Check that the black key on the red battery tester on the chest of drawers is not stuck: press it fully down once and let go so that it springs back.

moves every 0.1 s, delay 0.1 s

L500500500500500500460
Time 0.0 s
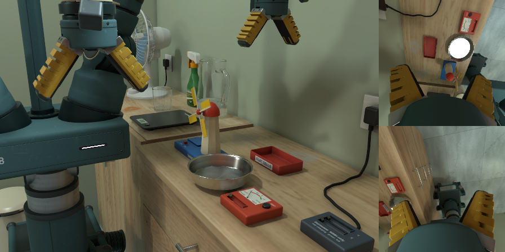C517 R471530370503600498410502457087e401455411 L546521452498600501410499457087e486444505

L500500493500500499460
L499501483499500498460
L498504472498500497500
L498508464498500496460
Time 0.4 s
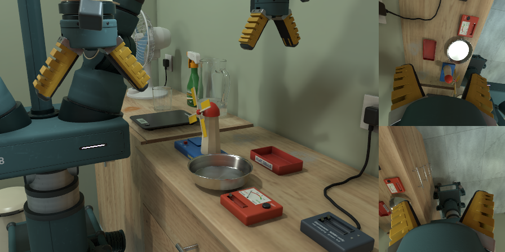C517 R471530370503600498410502457087e401455411 L546521445501600500410501457060e488444502

L498514457498500495460
L498519455498500495460
L499525457497500495460
L499530460497500494460
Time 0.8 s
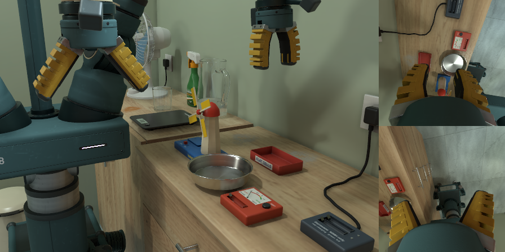C517 R471530370503600498410502457087e401455411 L545530426508600497410506457033e495448492

L499535465497500494467
L499539468497500494500
L499543472497500494500
L500544476497500495500
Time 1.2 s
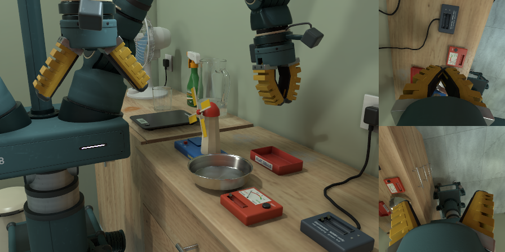C517 R471530370503600498410502457087e401455411 L544547412517598493411512456000e501453479

L499546480497500495500
L500547484497500494500
L500545488497500494500
L499543492498500495500
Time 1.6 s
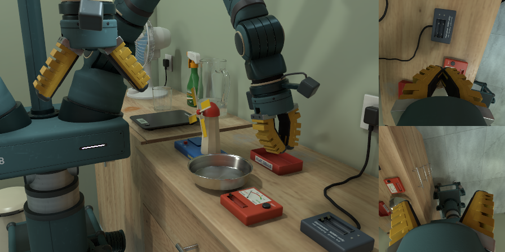C517 R471530370503600498410502457087e401455411 L544567404524596489412517456000e504461464

L499537496498500496500
L500528499498500497500
L500519500499500497500
L500511500
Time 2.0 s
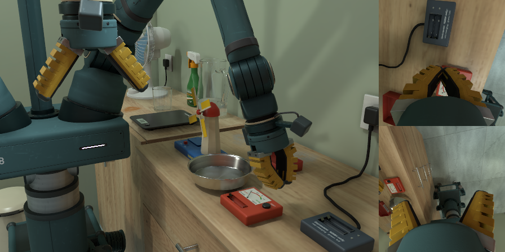C517 R471530370503600498410502457087e401455411 L544580403529595487413521455000e503466454

L500506500
hold
hold
hold
hold
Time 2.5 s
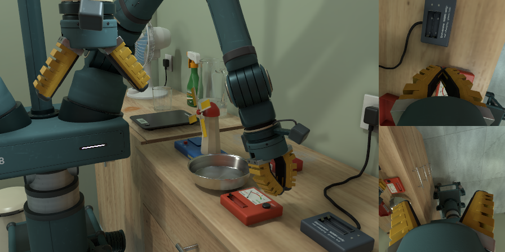C517 R471530370503600498410502457087e401455411 L544581403530595487413521455000e503467452

L500502499
L500505499
L500506499
L500505499
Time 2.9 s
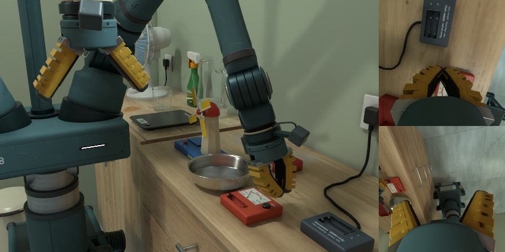C517 R471530370503600498410502457087e401455411 L544583402530595487413521455000e503468451

L500505500
L500506500
L500506499
L500505499
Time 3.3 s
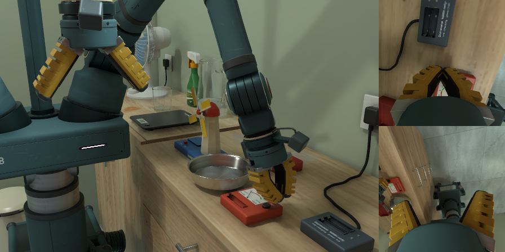C517 R471530370503600498410502457087e401455411 L544586402530595487413521455000e503469449

L500505499
L500506500
L500507500
L500506500
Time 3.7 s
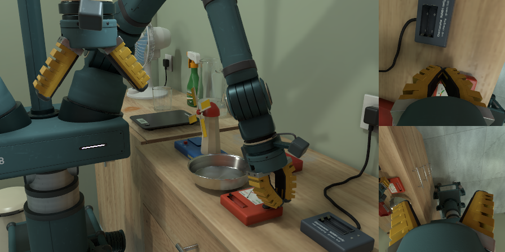C517 R471530370503600498410502457087e401455411 L544588402530595487413521455000e502471447

L500500500
hold
L500500500
hold
hold
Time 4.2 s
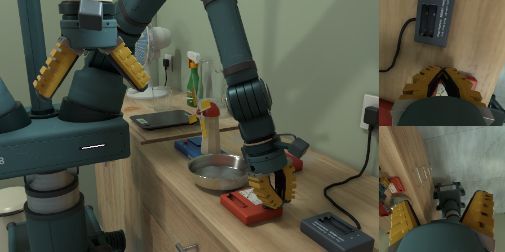C517 R471530370503600498410502457087e401455411 L544587402530595487413521455000e503471447

hold
L500492500
L500482501500500500540
L500473502500500500540
L501465504500500500540
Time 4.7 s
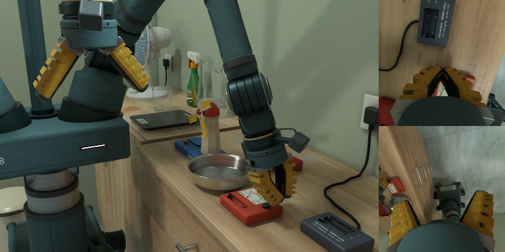C517 R471530370503600498410502457087e401455411 L544582402530595487413521455000e502466453

L501460509500500500540
L500458514500500500540
L500465515500500500540
L500475513500500500540
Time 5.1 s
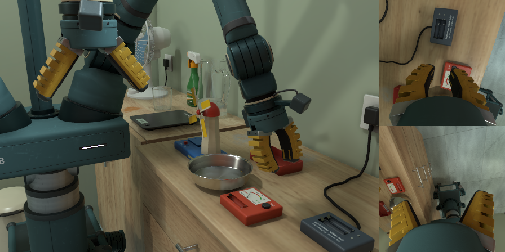C517 R471530370503600498410502457087e401455411 L544565407530595487413521455048e500457467

L500488508500500500529
hold
hold
hold
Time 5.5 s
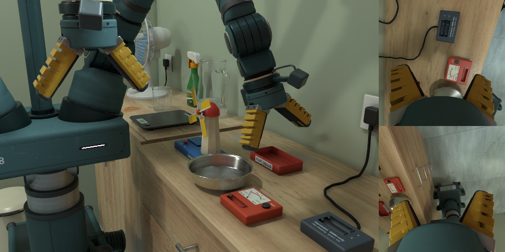C517 R471530370503600498410502457087e401455411 L544560409530595487413521455087e499455470

hold
hold
hold
hold
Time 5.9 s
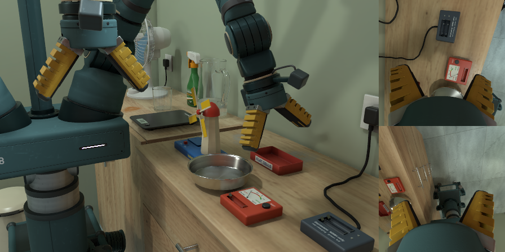C517 R471530370503600498410502457087e401455411 L544560409530595487413521455087e499455470

hold
hold
hold
hold
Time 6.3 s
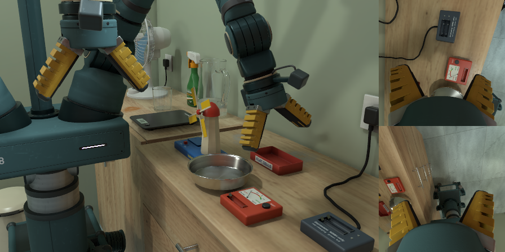C517 R471530370503600498410502457087e401455411 L544560409530595487413521455087e499455470

done
